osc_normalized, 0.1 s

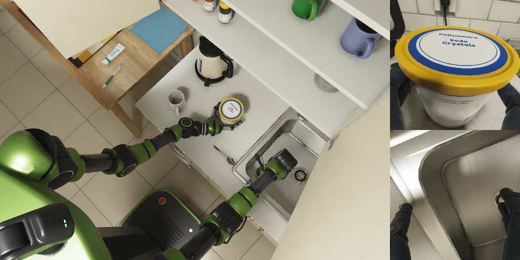R 599 -223 33, 8 5 -100, 97 -25 6, 126, tips 0 -75 146, 12 74 147, -12 74 147. L 710 77 58, 96 -9 -27, -9 -100 0, 109, tips 0 64 146, 12 -62 147, -12 -62 147. Camera 289 -221 1489, 16 24 -96, 70 -71 -6

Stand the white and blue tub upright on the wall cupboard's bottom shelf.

[0.000, 0.000, 0.000, 0.000, 0.000, 0.000, -1.00, 0.000, 0.000, 0.000, 0.000, 0.000, 0.000, 0.000, 0.000, 0.000, 0.000, 0.000, 0.000, 0.000, 0.000, 0.000, -0.34, 0.000, -0.022, -0.001, 0.000, 0.021, -0.001, 0.000, 0.019, -0.001]
